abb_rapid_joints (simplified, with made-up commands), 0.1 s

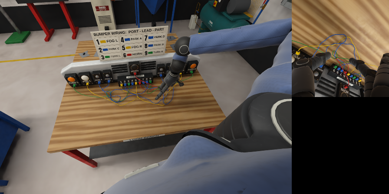R joints 91 77 -111 126 -67 -25 36, 567 -492 1056, 23 -8 -97, -16 98 -12, 99, tips 0 -40 177, 15 125 157, -15 38 178. Torso joints 943. Base. Head -30 53. Camera 120 -48 1751, 52 -30 -80, -51 -86 0
MoveAbsJ [90.8,77.3,-111.4,126.4,-67.3,-25.0,35.6], v10, fine, tool0;
g_MoveTo 98.7;
Set_thumb [0.0,-39.6,176.5];
Set_index [15.2,124.8,156.9];
Set_middle [-15.2,38.4,177.9];
Set_torso [943.5];
Set_base [0.0,0.0,0.0];
Set_head [-30.5,52.6];

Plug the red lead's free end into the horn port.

MoveAbsJ [89.1,84.3,-110.9,130.6,-67.0,-26.7,35.6], v400, fine, tool0;
g_MoveTo 98.9;
Set_thumb [0.0,-39.7,176.0];
Set_index [15.2,126.2,155.5];
Set_middle [-15.2,37.9,178.3];
Set_base [-0.1,0.0,0.0];
